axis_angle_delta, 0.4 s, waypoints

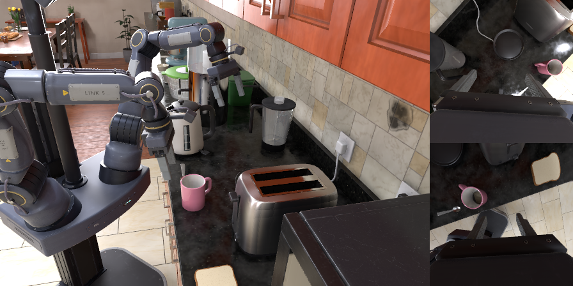R 433 12 218, 15 9 -98, 51 -86 0, 66. L 403 390 292, 40 -1 -92, -11 -99 -3, 110. Camera 897 -505 685, -46 74 -49, 84 54 2

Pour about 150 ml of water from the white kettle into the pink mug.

right position: 0.7 -7.4 2.2; rotation: 0.04 -0.01 -1.00 10.2
left position: 3.3 0.9 -4.9; rotation: -0.15 -0.99 0.01 12.9; gripper: 7.0
